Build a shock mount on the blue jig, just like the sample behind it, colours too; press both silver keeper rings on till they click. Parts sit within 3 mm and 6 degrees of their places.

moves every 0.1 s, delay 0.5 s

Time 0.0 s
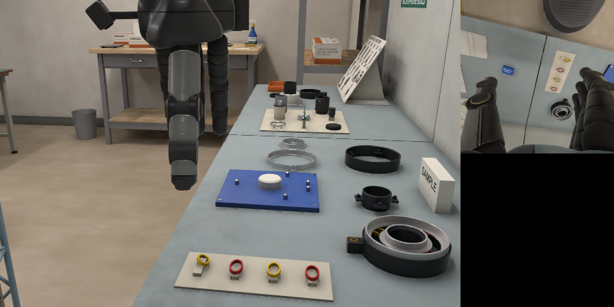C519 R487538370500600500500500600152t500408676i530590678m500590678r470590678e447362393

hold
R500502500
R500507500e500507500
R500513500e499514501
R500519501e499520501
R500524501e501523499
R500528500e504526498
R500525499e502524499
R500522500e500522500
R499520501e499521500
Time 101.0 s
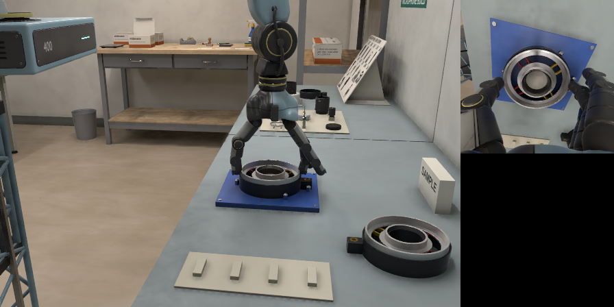C519 R521588485500600500600500500128t500422676i530594676m500573678r470607671e490408479

Rm500501500
Rt500495501i500504498m500506500r500502499
Rt500493501i500515492m500511500r500507495
Rt500493500i500517491m500509499r500510492
Rt500497500i500520487m500503500r500508494
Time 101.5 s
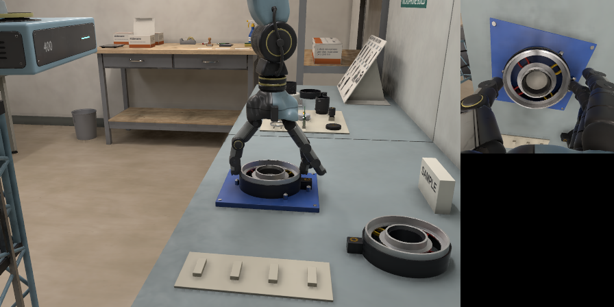C519 R521589485500600500600500500133t500419676i530594676m500576679r470608670e490408479

Ri500516489r500505496
Ri500511492r500505496
R500493500i500506495r500505496
R500484499r500505496
R499473499r500505496
R498464499i500504497r500505495
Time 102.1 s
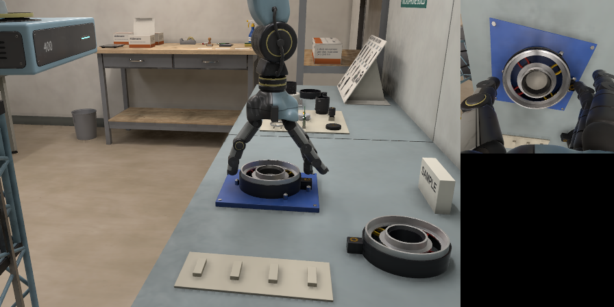C519 R521589485500600500600500500150t500412676i530618662m500586678r470615665e490408479

R496458499r500505495
R491456498i500503497r500505496
R488460498i500501499
R487467498
R489476498
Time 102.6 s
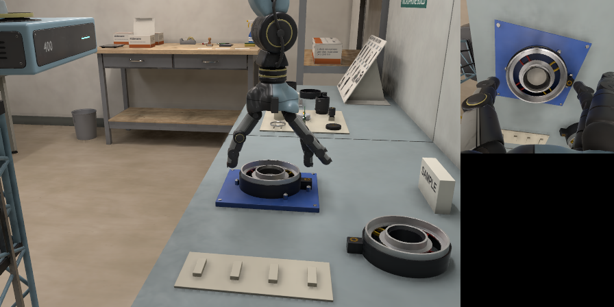C519 R521578484500600500600500500150t500412676i530622659m500585678r470620661e484399477

R491484498
R495492499
hold
R500500500
hold
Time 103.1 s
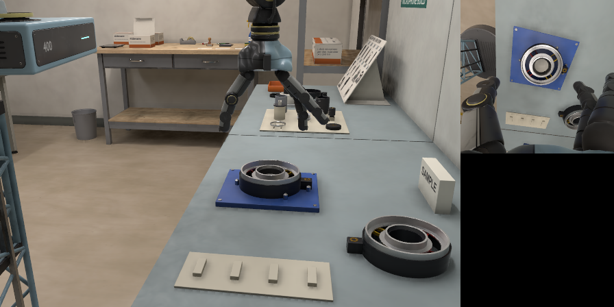C519 R515558483501600500600499500150t500412676i530625657m500585679r470625657e468384474

hold
hold
hold
hold
hold
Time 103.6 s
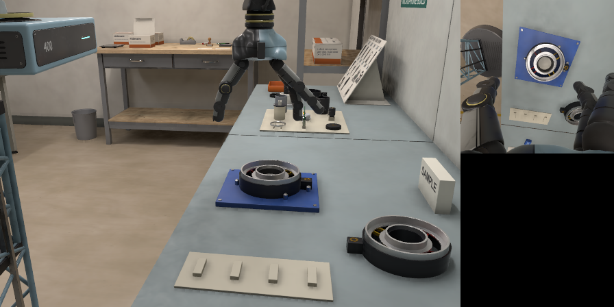C519 R513556483500600500600500500150t500412676i530625657m500585679r470625657e466382474

hold
hold
hold
hold
hold
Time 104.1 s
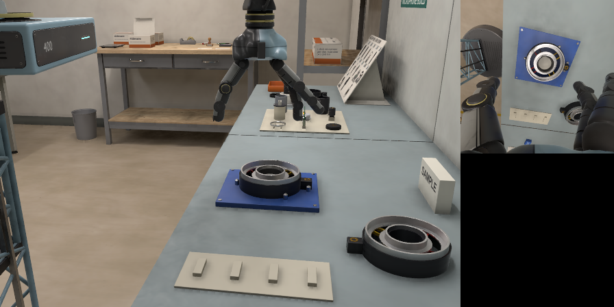C519 R513556483500600500600500500150t500412676i530625657m500585679r470625657e466382474

hold
hold
hold
hold
hold
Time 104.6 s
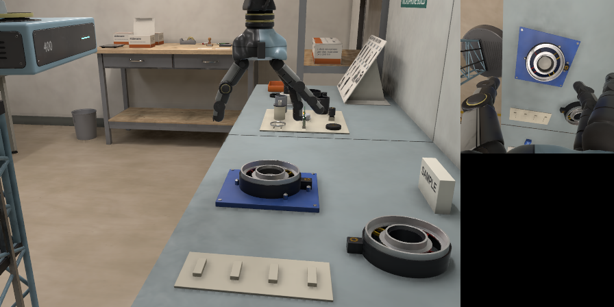C519 R513556483500600500600500500150t500412676i530625657m500585679r470625657e466382474

done
